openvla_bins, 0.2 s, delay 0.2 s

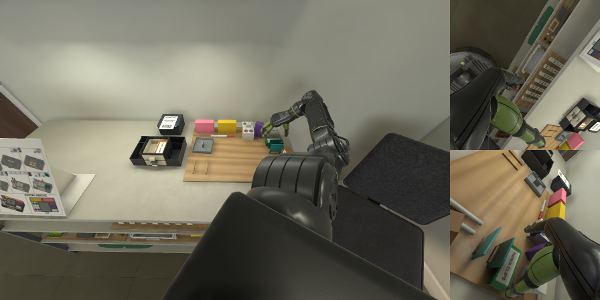R 252 -78 809, -2 59 81, -100 -1 -1, 96, tips 15 -12 123, 24 105 124, 6 106 125, -10 40 66, -22 39 59. L -446 302 286, 25 -52 81, 24 -78 -58, 96, tips 15 12 123, 21 -106 124, 4 -106 125, -13 -107 122, -28 -104 102. Base. Head -58 47. Camera 621, 0 -68 -73

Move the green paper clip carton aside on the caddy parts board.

128 128 128 128 128 128 255 128 128 128 128 128 128 128 128 128 128 128 128 128 128 128 128 128 128 128 128 128 255 128 128 128 128 128 128 128 128 128 128 128 128 128 128 128 128 128 128 128 128
